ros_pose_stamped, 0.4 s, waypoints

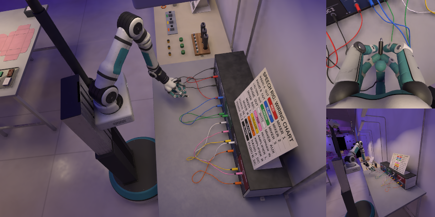R 487 112 978, 54 -39 -75, -84 -12 -54, 19, tips 0 -24 147, 23 -8 147, 5 5 142, 12 -17 93, -7 -4 143. Base. Camera 301 -763 2225, 3 54 -84, 96 -24 -13
pose: {position: {x: 0.4867, y: 0.1118, z: 0.9780}, orientation: {x: -0.661, y: 0.660, z: -0.351, w: 0.054}}
gripper: {position: 0.0188}
thumb: {thumb_x: 0.0000, thumb_y: -0.0244, thumb_z: 0.1468}
index: {index_x: 0.0229, index_y: -0.0079, index_z: 0.1466}
middle: {middle_x: 0.0045, middle_y: 0.0049, middle_z: 0.1418}
ring: {ring_x: 0.0124, ring_y: -0.0172, ring_z: 0.0930}
little: {little_x: -0.0066, little_y: -0.0042, little_z: 0.1426}
base: {forward: 0.0000, left: 0.0000, turn_left: 0.000}

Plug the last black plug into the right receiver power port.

pose: {position: {x: 0.6341, y: 0.1163, z: 1.0043}, orientation: {x: -0.789, y: 0.502, z: -0.330, w: 0.131}}
gripper: {position: 0.0148}
thumb: {thumb_x: 0.0000, thumb_y: -0.0247, thumb_z: 0.1468}
index: {index_x: 0.0227, index_y: -0.0078, index_z: 0.1466}
middle: {middle_x: 0.0002, middle_y: 0.0016, middle_z: 0.1389}
ring: {ring_x: 0.0119, ring_y: -0.0167, ring_z: 0.0930}
little: {little_x: -0.0010, little_y: -0.0010, little_z: 0.1387}
